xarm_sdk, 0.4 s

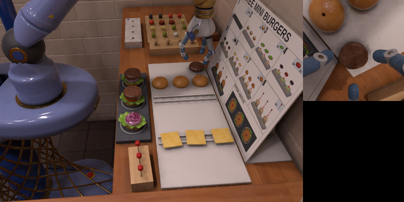R 571 200 963, -1 0 -100, -60 80 0, 66, tips 0 -41 147, 35 20 147, -36 21 147. Base. Camera 494 -612 1435, -9 76 -65, 99 10 -2
arm.set_servo_cartesian([570.8, 199.8, 963.3, 179.8, -0.3, -143.0])
arm.set_gripper_position(394)
arm.move_thumb(0.0, -40.8, 146.7)
arm.move_index(35.2, 20.3, 146.6)
arm.move_middle(-35.7, 20.7, 146.6)
base.move(0.0, 0.0, 0.0)

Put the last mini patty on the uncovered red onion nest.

arm.set_servo_cartesian([571.3, 200.3, 940.5, 179.9, 0.1, -143.1])
arm.set_gripper_position(396)
arm.move_thumb(0.0, -41.0, 146.7)
arm.move_index(35.5, 20.4, 146.7)
arm.move_middle(-35.8, 20.9, 146.7)
base.move(0.1, 0.0, 0.0)
